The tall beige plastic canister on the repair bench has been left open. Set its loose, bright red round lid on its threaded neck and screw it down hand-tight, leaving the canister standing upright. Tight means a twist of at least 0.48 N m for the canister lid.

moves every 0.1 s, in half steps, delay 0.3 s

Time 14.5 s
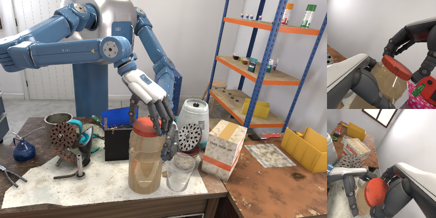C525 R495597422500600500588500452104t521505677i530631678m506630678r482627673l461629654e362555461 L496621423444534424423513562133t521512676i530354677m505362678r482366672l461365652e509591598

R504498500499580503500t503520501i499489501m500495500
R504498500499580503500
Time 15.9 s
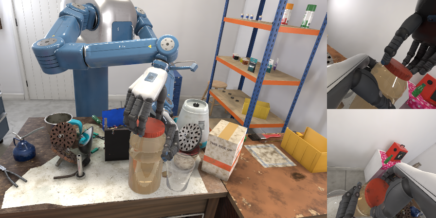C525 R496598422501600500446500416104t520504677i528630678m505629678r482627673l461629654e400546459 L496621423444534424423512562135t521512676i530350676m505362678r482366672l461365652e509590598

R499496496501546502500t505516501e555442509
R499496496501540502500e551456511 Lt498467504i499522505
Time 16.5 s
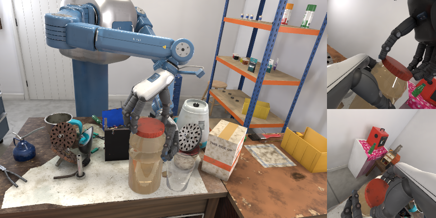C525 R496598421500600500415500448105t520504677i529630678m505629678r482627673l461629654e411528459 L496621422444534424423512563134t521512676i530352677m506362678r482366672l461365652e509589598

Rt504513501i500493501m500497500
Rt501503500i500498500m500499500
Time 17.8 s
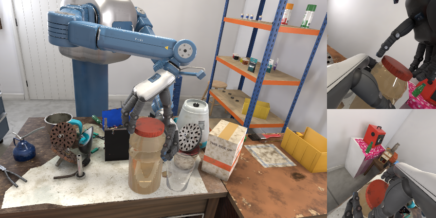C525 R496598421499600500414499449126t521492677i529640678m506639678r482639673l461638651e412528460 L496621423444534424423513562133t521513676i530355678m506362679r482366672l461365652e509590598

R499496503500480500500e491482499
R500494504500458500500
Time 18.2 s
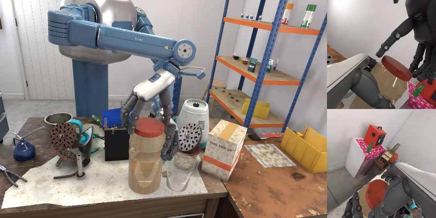C525 R496598421499600500417499444126t521493677i530640678m506640678r482641673l461638651e411525459 L496621423444534424423513562133t521513676i530355678m506362679r482366672l461365652e509590598

R496496506501394497500
R496496508501392497500 Lt500465505i499517504
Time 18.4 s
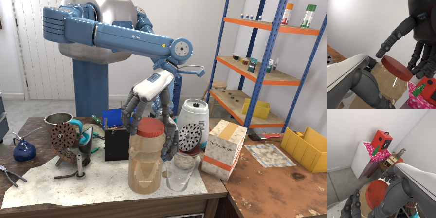C525 R496598421499600500434499425126t521493677i530640678m506640678r482641673l461638651e404524458 L496621423444534424423513562133t521513676i530355678m506362679r482366672l461365652e508590598

R498496507501394497500e388506497
R498498505500400496500
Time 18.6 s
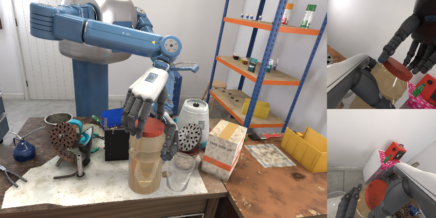C525 R496598421499600500468500405126t521493677i530640678m506640678r482641673l461638651e393522456 L496621423444534424423513562133t521513676i530355678m506362679r482366672l461365652e509591598

R498496505500410496500
R495496504500418494500e422510508
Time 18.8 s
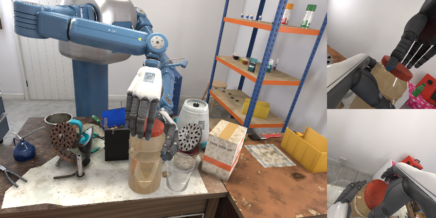C525 R496598422498600500508500400126t521493677i530640678m506640678r482641673l461638651e381522456 L496621423444534424423513562133t521513676i530355678m506363679r482366672l461365652e509591598

R495496504502426493500
R494496502502436495500
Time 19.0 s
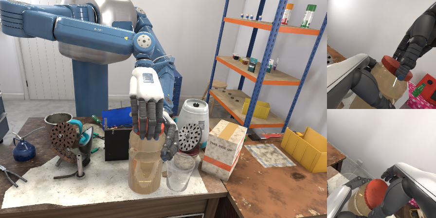C525 R496598422497600500541501409126t521493677i530640678m506640678r482641673l461638651e371523457 L496621423444534424423513562133t521513676i530354678m506362679r482366672l461365652e509590598

R496496501502442495500 L500498504
R499494503502442495500
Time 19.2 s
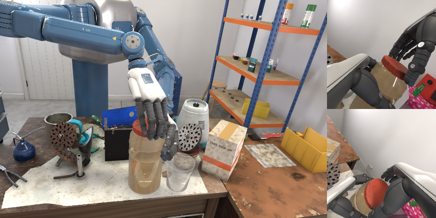C525 R496598422498600499565501424126t521493677i530640678m506640678r482641673l461638651e364523457 L496621423444534424423513562133t521513676i530354678m506362679r482366672l461365652e509590598

R496494501500446496500
R498496501500452496500e501502502
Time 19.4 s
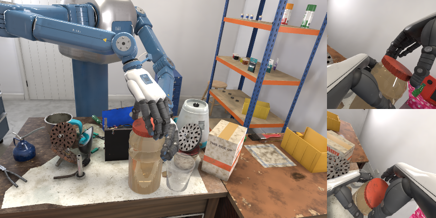C525 R495598422498600500581501441126t521493677i530640678m506640678r482641673l461638651e361524458 L496621423444534424423513562133t521513676i530354678m506362679r482366672l461365652e509590598

R498496501501466497500
hold
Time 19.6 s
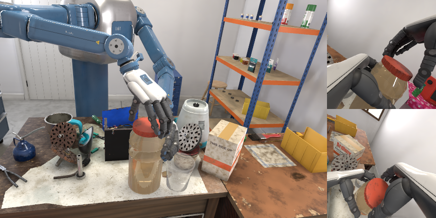C525 R495598422499600500589501455126t521493677i530640678m506640678r482641673l461638651e360525458 L496621423444534424423513562133t521513676i530354678m506362679r482366672l461365652e509590598

hold
hold
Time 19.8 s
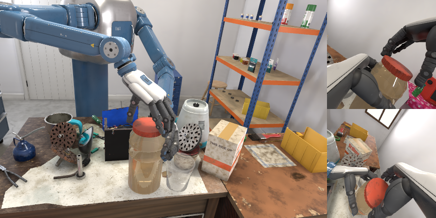C525 R495598422500600499596500471126t521493677i530640678m506640678r482641673l461638651e359525458 L496621423444534424423513562133t521513676i530354678m506362679r482366672l461365652e509590598

Rt500501500i500498500m500498500r500498500l500497501
Rt500504500i500495500m500494500r500495500l500494502
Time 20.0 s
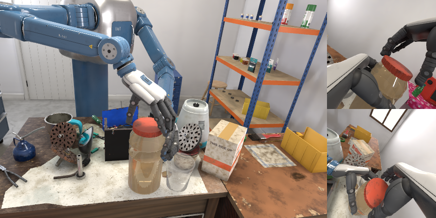C525 R495597422500600500597500474126t521493677i530640678m506640678r482641673l461638651e359525458 L496621423444534424423513562133t521513676i530354678m506362679r482366672l461365652e509590598

Rt500508500i500492500m500491500r500491500l500494502
Rt500510500i500491500m500490500r500490500
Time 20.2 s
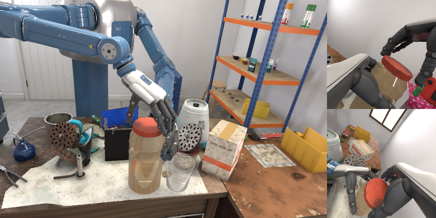C525 R495597422500600500596500474126t521493677i530640678m506640678r482640673l461637651e359525458 L496621423444534424423513562133t521513676i530354678m506362679r482366672l461365652e509590598

Rt500509500i500496500m500495501r500495500
Rt500503500i500501500m500496500r500496500
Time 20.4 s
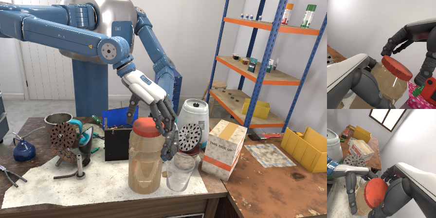C525 R495597422500600500596500473116t521497677i530635678m506634678r482636673l462628655e359525458 L496621423444534424423513562133t521513676i530354678m506362679r482366672l461365652e509590598

Rt500505500i500497500m500498500r500496500l499503499 L499498503
Rt500517501i500489501m500495500
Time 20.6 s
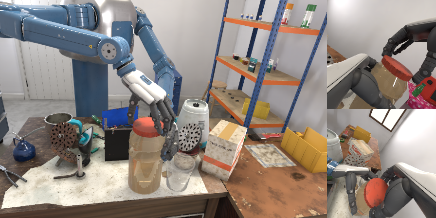C525 R495597422500600500596500473108t521502677i530632678m506630678r482630673l462625655e359525458 L496621423444534424423513562133t521513676i530354678m506362679r482366672l461365652e509590598

Rt501529500i500483501m500492499
Rt501531500i499483501m500491500
R499496503500502500500t501531499i499482500m500489499r500499500l499503499
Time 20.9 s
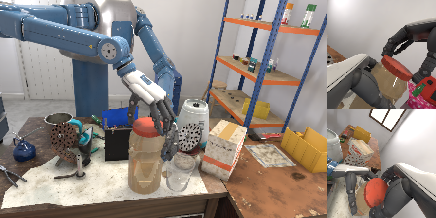C525 R495597422500600500596500473107t521503677i530632678m506630678r482627673l462625655e359525458 L496621423444534424423513562133t521513676i530354678m506362679r482366672l461365652e509590598

R500498504500516500500i499481500r500498500l499502499
R500498504500532500500m501489499
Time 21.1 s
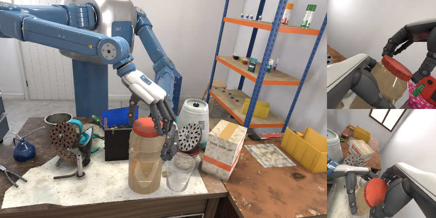C525 R495598422500600500596500473104t521505677i530631678m505630678r483626673l462625655e359525458 L496622423444534424423513562133t522513676i530354678m506362679r482366672l461365652e509590598

R501498504500546500500t503530499
R501498502500554500500
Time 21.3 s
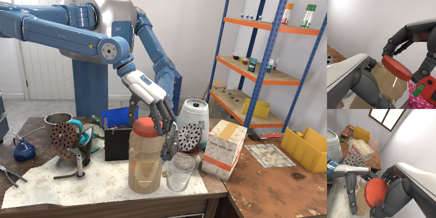C525 R495598422500600500595500469104t520505677i530630678m505629678r483625673l462624656e359525458 L496621423444534424423513562133t521513676i530354678m506362679r482366672l461365652e509590598

R501498504498560501500t504529499i498483500
R503498503498564501500
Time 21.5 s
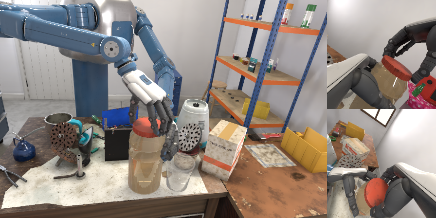C525 R495598422500600501589500454104t520504677i531630678m506629678r483625673l462622656e359524458 L496622423444534424423513563133t521513676i530354678m506362679r482366672l461365652e509590598

R505498502498568501500t503527500i498485501m500491500
R503498501498572501500t503526500i499486501m500492500
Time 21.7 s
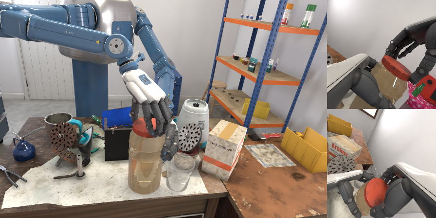C525 R495598422500600501580500440104t521504677i531630678m506629678r483624673l462622656e359524458 L496622423444534424423513563133t522513676i530354678m506362679r482366672l461365652e509590598

R503498501497574503500t503525500i499487501e576498491
R504498500497576503500
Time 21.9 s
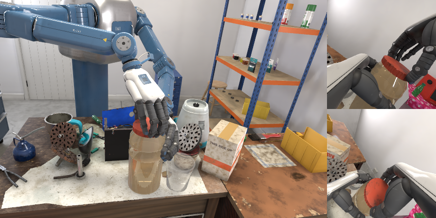C525 R495598422501600501558500418104t521504677i530630678m505628678r483624673l462622656e364524457 L496622423444534424423513563133t522513676i530354677m506362679r482366672l461365652e509590598

R504498500499576503500e594496495 Lt501466505i499517504
R504498500499574503500
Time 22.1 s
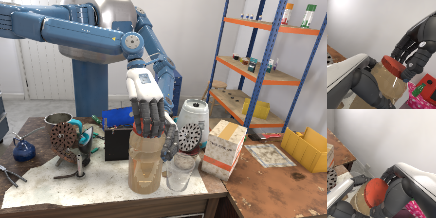C525 R495598422502600501540500408104t521503677i530630678m505628678r483624673l462622656e367525457 L496621423444534424423513563133t522513676i530354677m506362679r482366672l461365652e509590598

R502498499498574505500
R502498499500576504500e605504506
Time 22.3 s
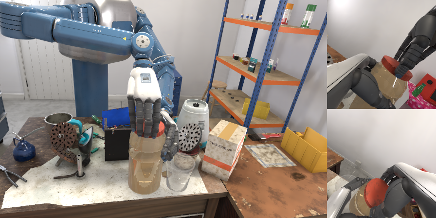C525 R496598422502600501506501400104t520503677i530629678m505628678r483624673l462622656e378524456 L496621423444534424423512563133t522512676i530354677m506362679r482366672l461365652e509590598

R502496499500572504500
R502496499500564504500
